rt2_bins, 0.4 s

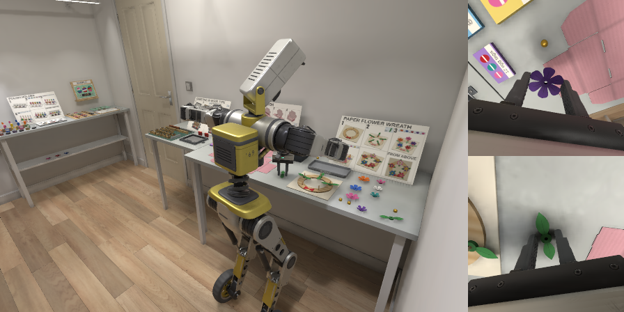R 318 58 14, 0 0 -100, -55 84 0, 30. L 305 610 82, 0 0 -100, -53 -85 0, 52. Base. Camera -666 -711 672, 58 70 -40, 76 -65 -4

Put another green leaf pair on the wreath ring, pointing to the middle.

0 128 128 128 128 128 127 230 128 128 128 128 128 128 158 128 128 128
